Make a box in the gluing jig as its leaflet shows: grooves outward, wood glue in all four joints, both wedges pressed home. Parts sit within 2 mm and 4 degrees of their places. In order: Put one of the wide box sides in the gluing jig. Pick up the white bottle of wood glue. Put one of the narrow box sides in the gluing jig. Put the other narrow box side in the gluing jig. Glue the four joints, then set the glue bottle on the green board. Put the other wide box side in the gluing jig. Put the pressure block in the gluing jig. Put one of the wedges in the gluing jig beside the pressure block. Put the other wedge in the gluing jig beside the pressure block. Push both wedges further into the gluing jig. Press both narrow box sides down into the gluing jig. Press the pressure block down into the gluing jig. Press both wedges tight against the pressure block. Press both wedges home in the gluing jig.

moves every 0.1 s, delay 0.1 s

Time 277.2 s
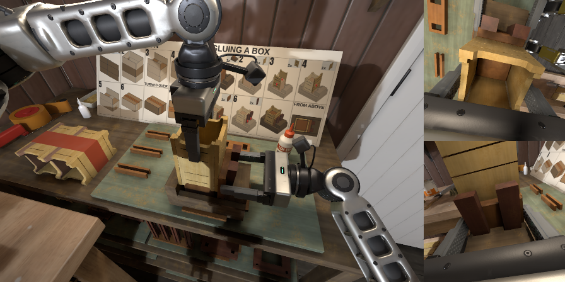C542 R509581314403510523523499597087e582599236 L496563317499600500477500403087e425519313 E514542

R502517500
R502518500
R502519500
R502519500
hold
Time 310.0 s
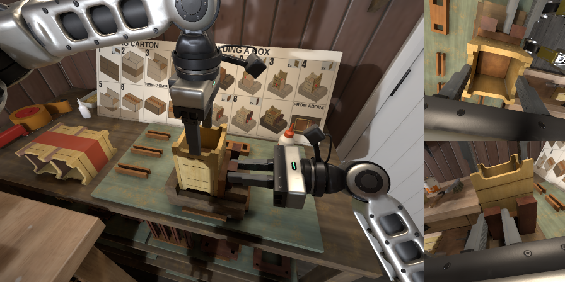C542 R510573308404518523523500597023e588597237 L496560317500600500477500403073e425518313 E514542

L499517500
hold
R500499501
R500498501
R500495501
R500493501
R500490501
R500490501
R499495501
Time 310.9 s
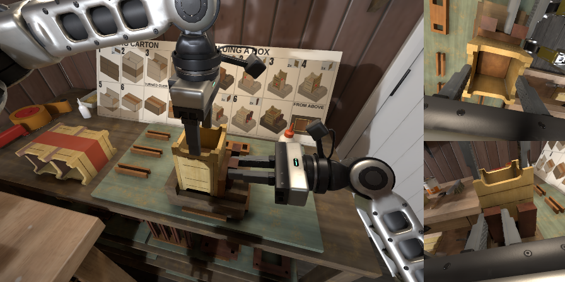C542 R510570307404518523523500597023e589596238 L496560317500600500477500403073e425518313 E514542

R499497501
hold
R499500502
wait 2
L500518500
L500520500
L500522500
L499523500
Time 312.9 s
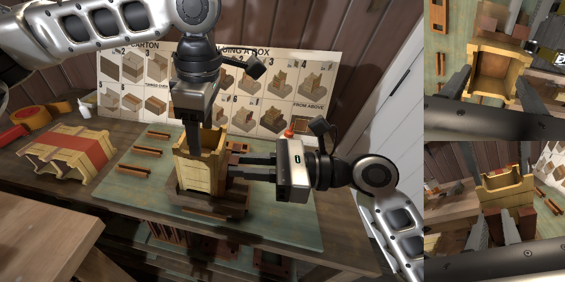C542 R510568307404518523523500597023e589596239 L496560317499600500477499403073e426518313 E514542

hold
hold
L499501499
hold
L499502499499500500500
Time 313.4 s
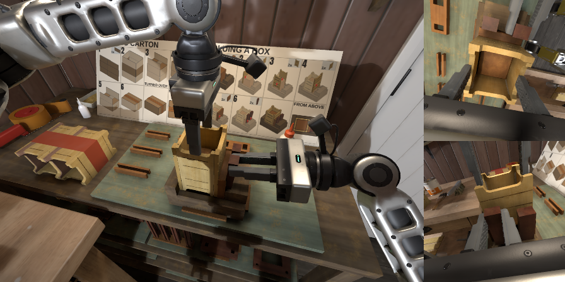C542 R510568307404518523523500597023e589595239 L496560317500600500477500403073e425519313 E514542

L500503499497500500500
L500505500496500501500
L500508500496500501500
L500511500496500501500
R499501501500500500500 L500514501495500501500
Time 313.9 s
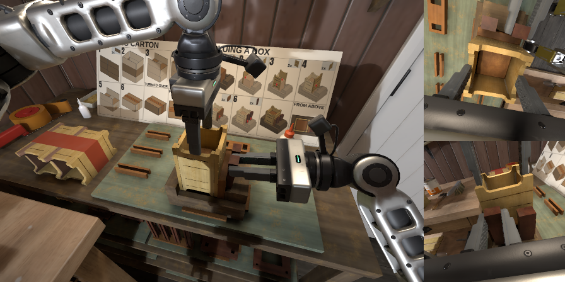C542 R510568307404518523523500597023e589595239 L496560317500600498477498403073e426519314 E514542

L500516501
L500517500495500501500
hold
R500501502
hold
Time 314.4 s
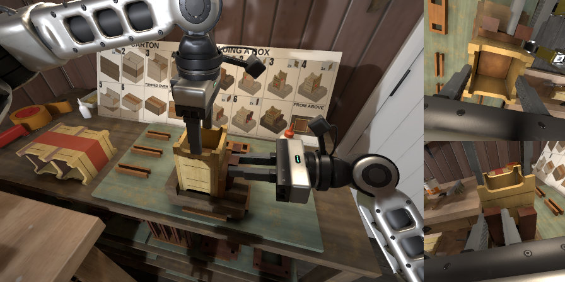C542 R510568308404518523523499597023e589596239 L496561318500600498477498403073e426519314 E514542

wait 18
L500517499
L500519500
L500521500
L500523500
L500524500
L500526500
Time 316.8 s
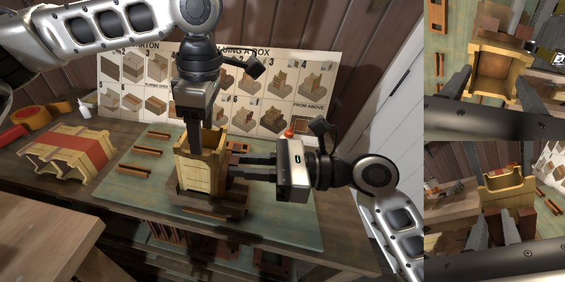C542 R510569308405518523524499597023e589596240 L496561318500600498477498403073e426520314 E514542

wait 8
L500526501
hold
hold
hold
hold
hold
L500526501495500501500
hold
hold
hold
L500526501
hold
L500527501
hold
L500526501496500501500
hold
hold
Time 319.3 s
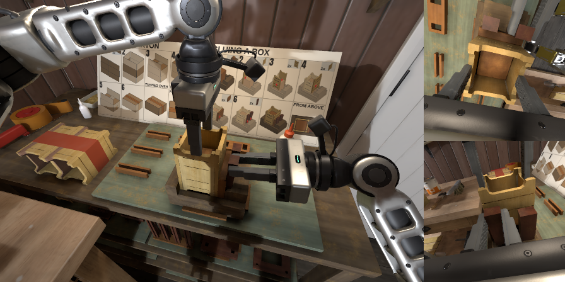C542 R510568308405518523524499597023e589596240 L496562318499600498477498403073e426520314 E514542

hold
hold
L501526501
hold
L500526501
hold
L500526502
hold
L500526502497500500500
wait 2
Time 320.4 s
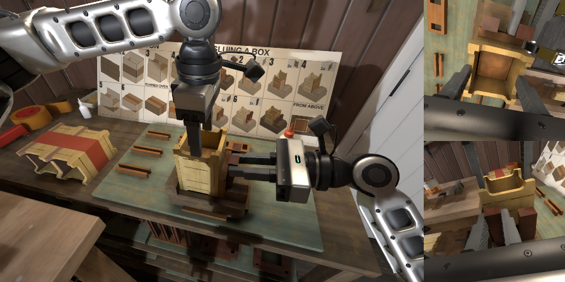C542 R510568308405518523524499597023e589596240 L496562318500600498477498403073e426521314 E514542

hold
L501522502
L501524502499500500500
L501525502
L501526502500500500500
hold
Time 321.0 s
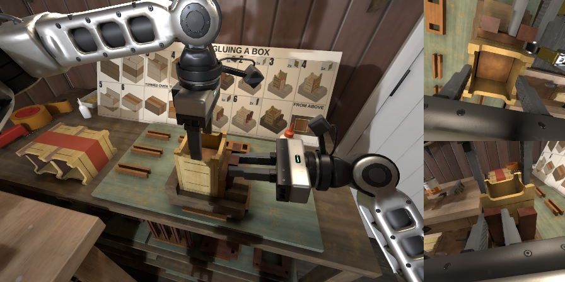C542 R510568308404518523523499597023e589596239 L496565318500600499477499403073e425521314 E514542

hold
L501523502
L500524502
L500525502
L500526502
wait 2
L501521502
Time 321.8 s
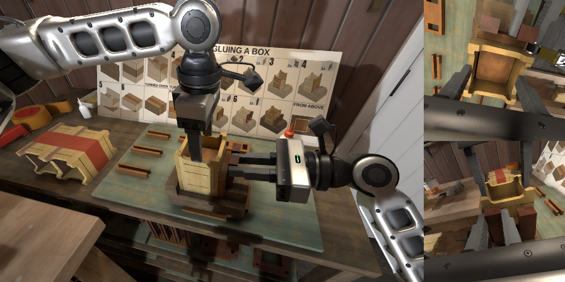C542 R510568308404518523523499597023e589596239 L496566318500600499477499403073e425522314 E514542

hold
hold
L501522502
L500523502
L501524502
L501526502
hold
hold
hold
hold
L500526503
hold
L501527502
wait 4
L501527502
hold
hold
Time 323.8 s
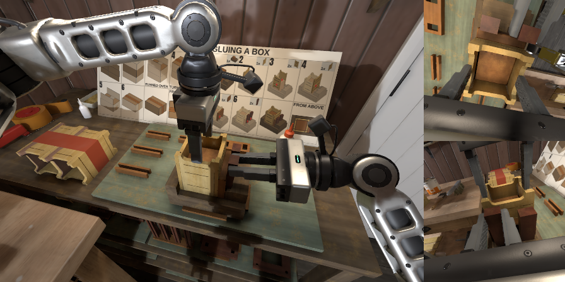C542 R510568308404518523524499597023e589596239 L496567318500600499477499403073e425523315 E514542

L501527502
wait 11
L500526502
hold
hold
hold
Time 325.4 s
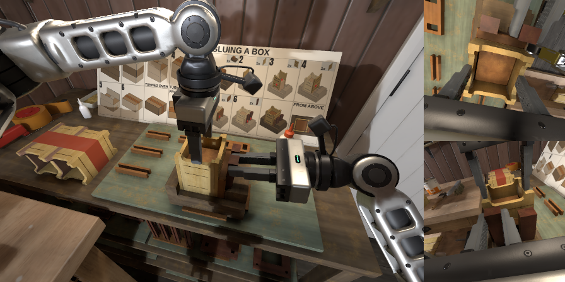C542 R510568308404518523523499597023e589596239 L496567318500600499477499403073e425523315 E514542

L501526502
hold
hold
hold
hold
L500526502
hold
hold
hold
hold
L500527502
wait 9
L500528502
hold
L500502503
hold
R500500502500500500500
L500502499
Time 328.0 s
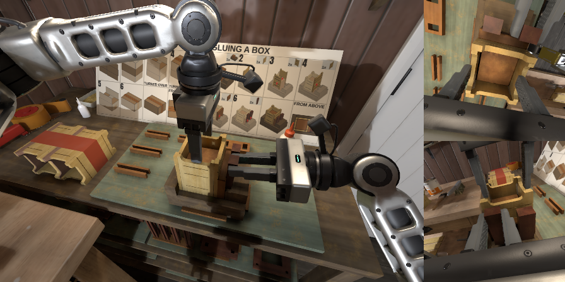C542 R510568307404518523523500597023e589595239 L496567318499600499477498403073e425523314 E514542

hold
hold
R500503501 L500499499
R500505501 L500496499
R500507501 L500492500
R500508501 L500490501
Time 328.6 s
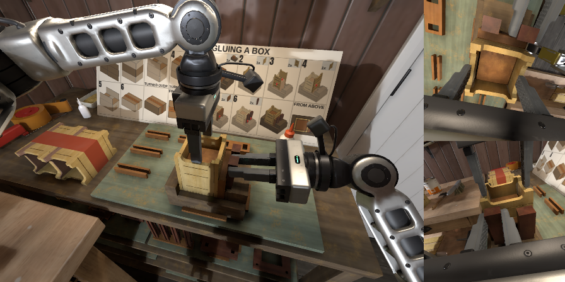C542 R510569307404518523523500597023e589596239 L496566318500600499477499403073e425523314 E514542

R500508501 L500491501
R500507501 L500493501
R500505501 L500496500
hold
hold
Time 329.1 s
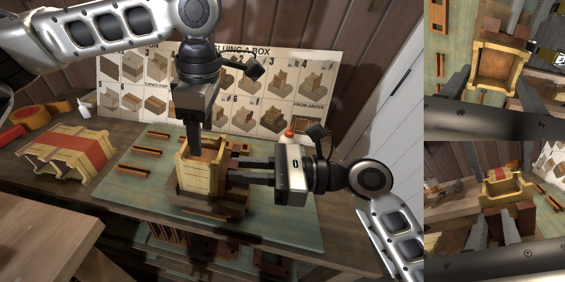C542 R510572307404518523523500597023e589596237 L496562318500600499477499403073e426521314 E514542

hold
hold
L500501501
L500502501
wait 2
R500502501501500500515 L502500500500500500465
R500502501501500500510 L504500499
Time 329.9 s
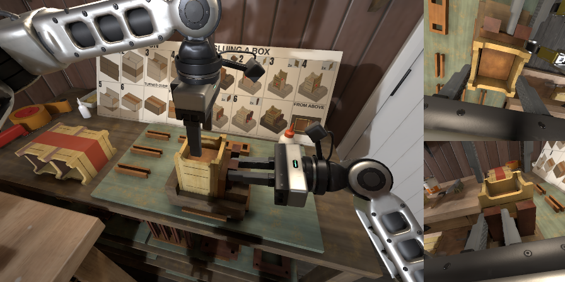C542 R510572307404518523523500597023e589596237 L496562318500600499477499403073e426521314 E514542

L507500498
R501501500 L510500496
R504500499 L514501495
R508499498 L517501494
R513497496 L518501494501500500500
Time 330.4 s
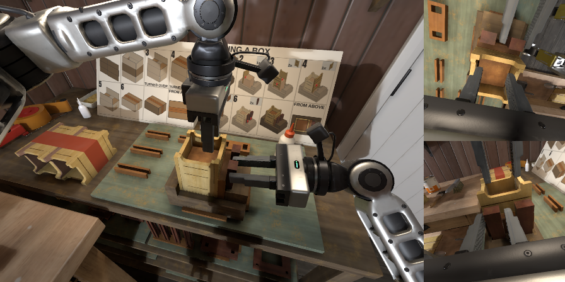C542 R512572307404518523523499597033e589596236 L502562316500600499477499403038e430520315 E514542

R518496495 L519500494
R521493493 L518500495
R522491491 L516502495
R520490489 L512505496
R516490489 L509508498e507500501
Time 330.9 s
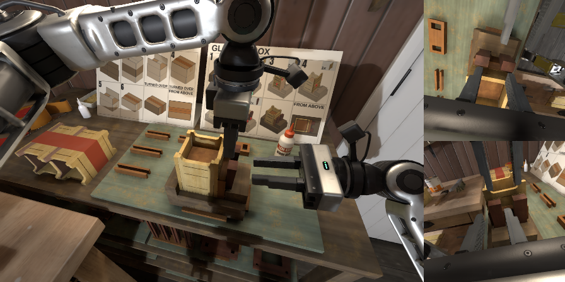C542 R522568304404518523523499597033e595594232 L511563313500600500477499403038e439520316 E514542

R512491491 L505510499
R508493493500500500500 L502510500
R504497496
L500502500
R500500500
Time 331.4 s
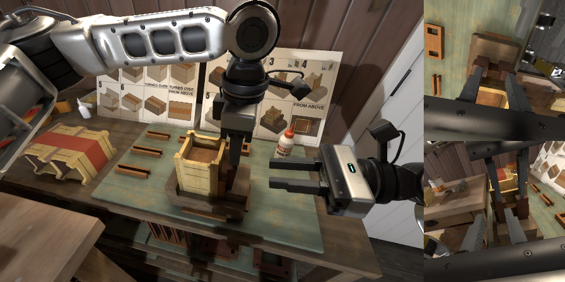C542 R527565300404518523523499597033e599592228 L513567313500600499477499403038e442521317 E514542

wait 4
R500499500 L499499500
hold
hold
hold
L500503500
L500506500
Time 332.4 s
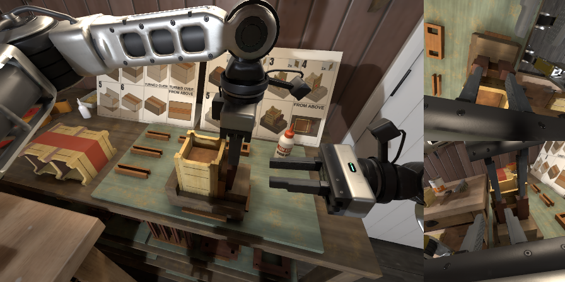C542 R527565300404518523523499597033e599592228 L513567313500600500477500403038e441521317 E514542

L500507499
L500507499
L500507500
L501510500
L501512500
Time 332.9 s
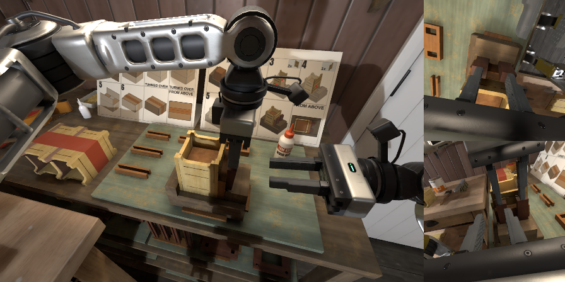C542 R527565300404518523523499597033e599592229 L513569313500600500477500403038e441522317 E514542

L501514500
L501516501
L501518501
hold
hold
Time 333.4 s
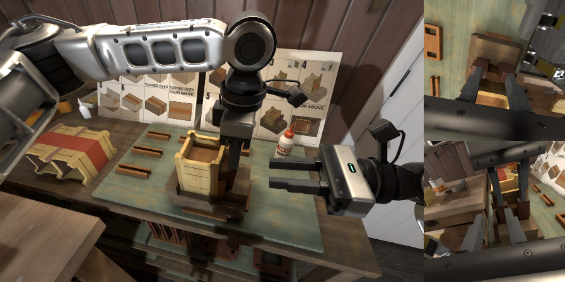C542 R527565300404518523523499597033e599592229 L513570313500600500477500403038e442523318 E514542

hold
L501519501
L501520501
L501522501
L501524501
R501501502 L501525501
L501526501
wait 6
L501526502
hold
hold
hold
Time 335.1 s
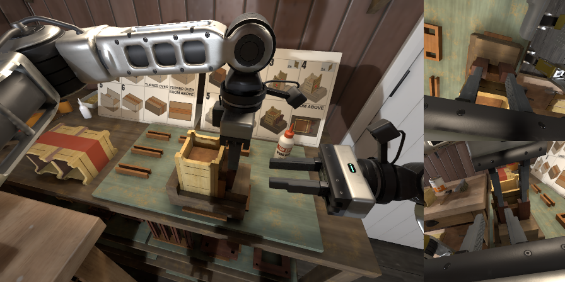C542 R527565300404518523523499597033e600592229 L513571314500600500477500403039e442524318 E514542

L501527502
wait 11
L501522501
L501517501
L501511501
L501504501
L501497500
L501492500
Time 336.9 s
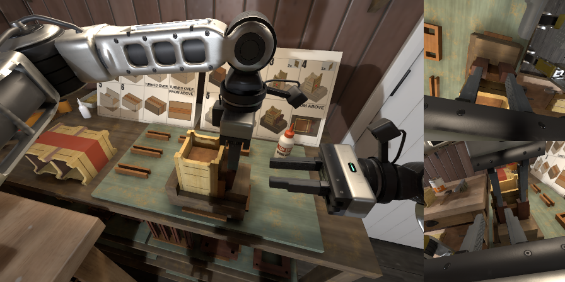C542 R527565300404518523523499597033e599592229 L513570313499600500477500403038e442523317 E514542

L500492500
hold
hold
hold
hold
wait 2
